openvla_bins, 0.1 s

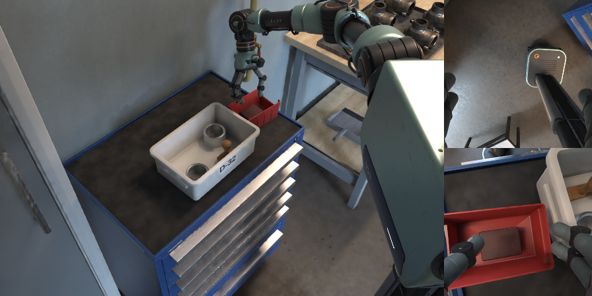R 91 -172 1342, 11 92 39, -81 31 -50, 72, tips 0 -45 146, 12 44 146, -12 44 147. L 92 353 489, 0 67 75, -3 -74 67, 126, tips 0 75 145, 12 -74 147, -12 -74 147. Camera 1009, 1 -67 -75

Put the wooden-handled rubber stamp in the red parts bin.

120 138 116 130 137 129 117 128 128 128 128 128 128 128 128 128 128 128 128 128 128 128 255 128 128 128 128 128 128 128 128 128
